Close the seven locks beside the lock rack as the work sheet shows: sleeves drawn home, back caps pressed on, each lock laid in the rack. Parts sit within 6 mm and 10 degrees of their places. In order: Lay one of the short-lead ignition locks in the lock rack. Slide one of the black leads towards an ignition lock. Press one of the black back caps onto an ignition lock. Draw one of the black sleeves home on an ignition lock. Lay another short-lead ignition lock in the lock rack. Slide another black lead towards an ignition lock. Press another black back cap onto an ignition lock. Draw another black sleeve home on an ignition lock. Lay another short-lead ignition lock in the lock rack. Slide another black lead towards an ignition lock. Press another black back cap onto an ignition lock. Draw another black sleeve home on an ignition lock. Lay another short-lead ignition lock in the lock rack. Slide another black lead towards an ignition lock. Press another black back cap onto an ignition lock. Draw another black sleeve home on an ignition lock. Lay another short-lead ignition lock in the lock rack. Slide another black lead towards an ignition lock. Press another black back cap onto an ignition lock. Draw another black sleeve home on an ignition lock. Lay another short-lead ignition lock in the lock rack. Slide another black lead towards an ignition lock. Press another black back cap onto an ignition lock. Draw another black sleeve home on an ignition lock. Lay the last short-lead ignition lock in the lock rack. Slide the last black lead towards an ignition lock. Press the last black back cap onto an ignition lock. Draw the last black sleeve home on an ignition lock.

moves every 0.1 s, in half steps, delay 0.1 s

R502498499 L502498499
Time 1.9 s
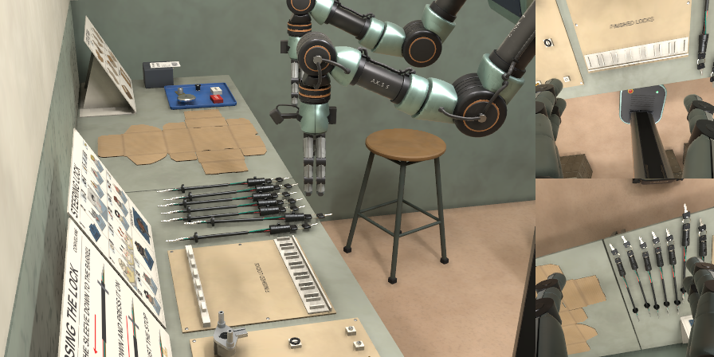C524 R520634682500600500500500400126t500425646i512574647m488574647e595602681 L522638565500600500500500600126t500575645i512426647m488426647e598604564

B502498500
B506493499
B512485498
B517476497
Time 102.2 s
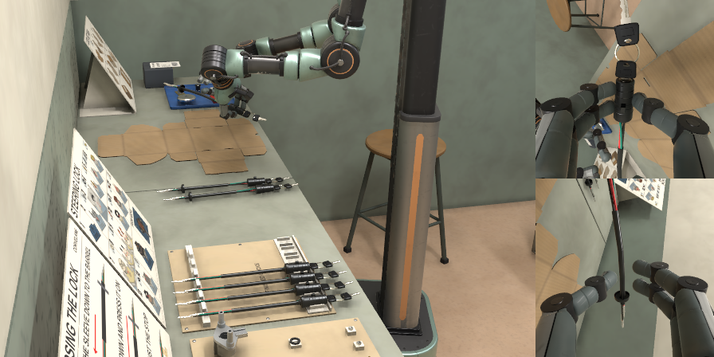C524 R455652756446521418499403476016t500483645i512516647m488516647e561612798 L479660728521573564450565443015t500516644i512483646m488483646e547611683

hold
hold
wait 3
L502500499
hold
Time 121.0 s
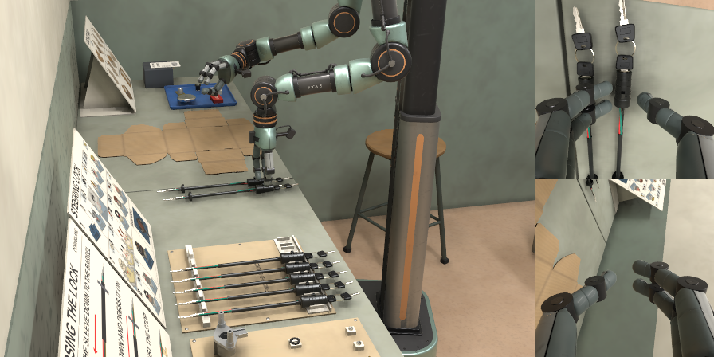C524 R455652757446521418499403476017t500482646i512516647m488516647e561612798 L499692675500600500527500404027t500522645i512479647m488479647e575610669

L502522499
L502512499
L502504499
hold
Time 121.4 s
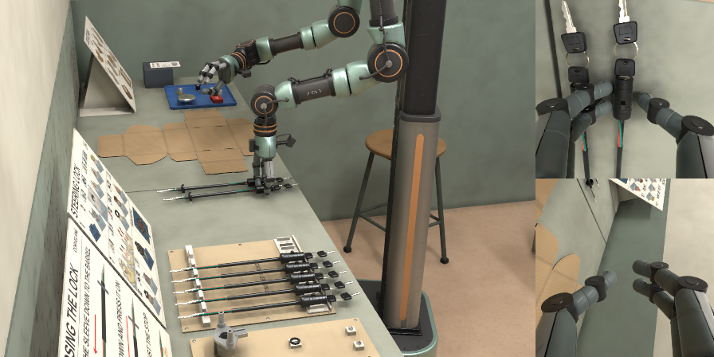C524 R455652757446521418499403476017t500482646i512516647m488516647e561612798 L499697675500600500527500404027t500522645i512479647m488479647e574610670

hold
Lt500496500i500505500m500505500
Lt500489500i500511500m500506500
Li500506500m500506500
Lt500501500i500501499m500506499
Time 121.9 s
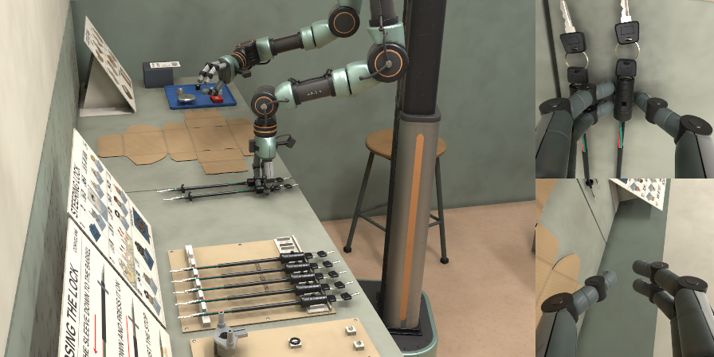C524 R455652757446521418499403476017t500482646i512516647m488516647e561612798 L499697675500600500527500404019t500519646i512483647m488482647e574610670

Lt500492496i500509496m500508497
Lt500482491i500516493m500515494
Lt500474487i500520492m500518492
hold
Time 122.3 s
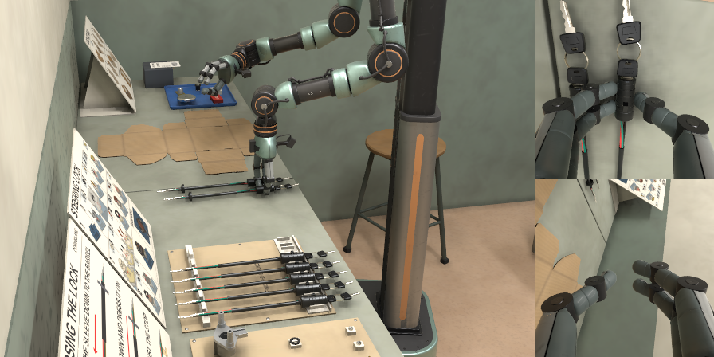C524 R455652757446521418499403476017t500482646i512516647m488516647e561612798 L499697675500600500527500404016t500518645i512484646m488484647e574610670

Lt500476488m500518492
hold
hold
L502492499504502505500
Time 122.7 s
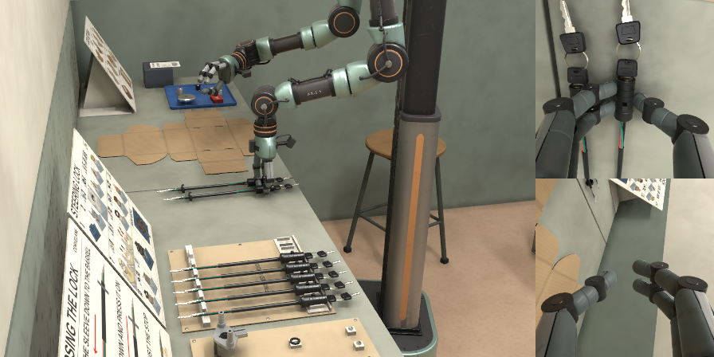C524 R455652757446521418499403476017t500482646i512516647m488516647e561612798 L499697675500600500527500404015t500517645i512484646m488484647e574610670

L502482499508502509500
L504464498513502520500
L504448500518504527500
L499438513523508527500
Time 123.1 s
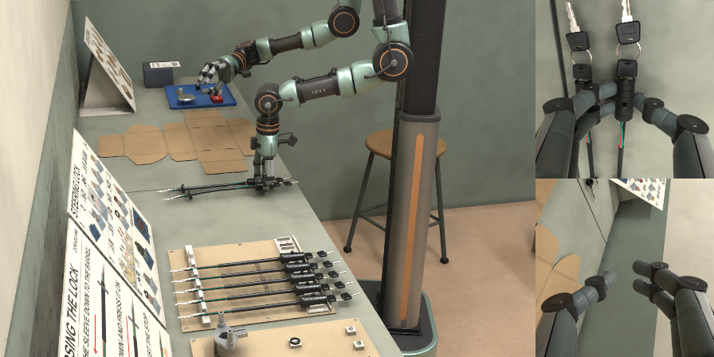C524 R455652757446521418499403476017t500482646i512516647m488516647e561612798 L499693675493600505526506404015t500517645i512484646m488484647e578609666

L487440532525514524500
L475448554526524515500
L466460569525530507500
L462468579522534501500
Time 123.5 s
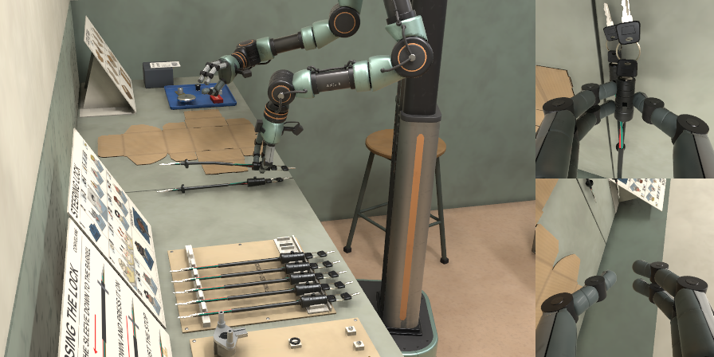C524 R455652756446521418499403476017t500482646i512516647m488516647e560612798 L497682681479595523513526404015t500516645i512484646m488484647e585605659

L465472580521534498500
L467472581521536498500
L470470578521536498500
L473468575519536498500
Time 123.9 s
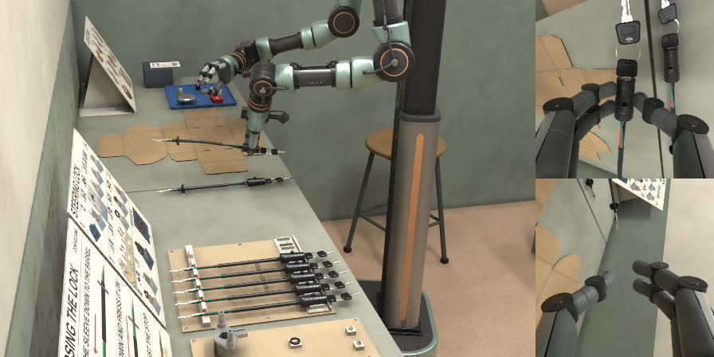C524 R455652757446521418499403476017t500482646i512516647m488516647e560612798 L489676698487590541491540409015t500516645i512484646m488484647e575609666

L474468572518536497500
L475466569520536496500
L476464567521536498500
L478464561521536498500
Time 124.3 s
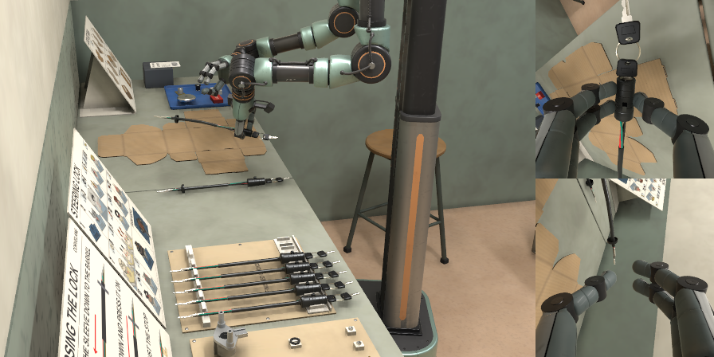C524 R455652757446521418499403476017t500482646i512516647m488516647e561612798 L484670713501584554470552420015t500516645i512484646m488484647e562612675

L481464558521534498500
L485466546516528497500
L489472535513522499500
L494482522509516501500
